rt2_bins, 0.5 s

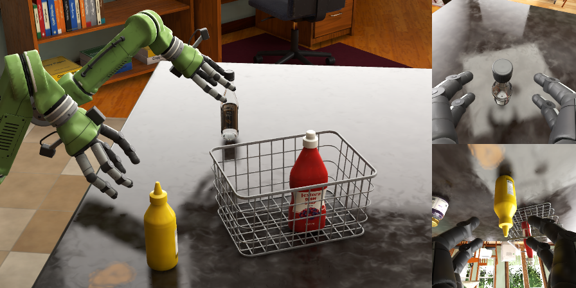R 576 -153 203, 61 5 -79, -9 100 0, 70, tips 19 -43 147, 18 43 147, -18 43 146, -18 -42 146. L 690 414 153, 71 25 -66, 33 -94 0, 89, tips 18 51 147, 18 -54 147, -18 -54 147, -18 54 147. Camera 913 -1284 865, -13 88 -46, 99 13 -2

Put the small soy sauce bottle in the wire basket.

0 128 128 128 128 128 128 113 128 128 128 128 128 128 128 128 128 128 128 128 140 133 92 128 128 128 136 128 121 128 128 143 128 128 143 128 128 113 128
